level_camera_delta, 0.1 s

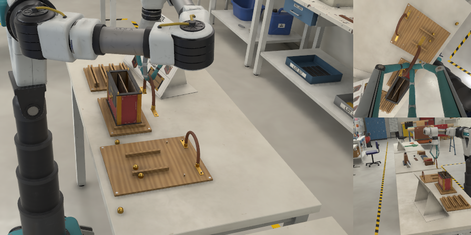R -45 638 1270, -1 100 0, -95 -1 -33, 5, tips 0 -13 199, 5 4 197, -6 4 197. Base. Camera 909, 4 53 85, 100 -8 0

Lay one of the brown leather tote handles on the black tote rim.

R472499533501499501508t500527489i495483495m505484495 B500500500
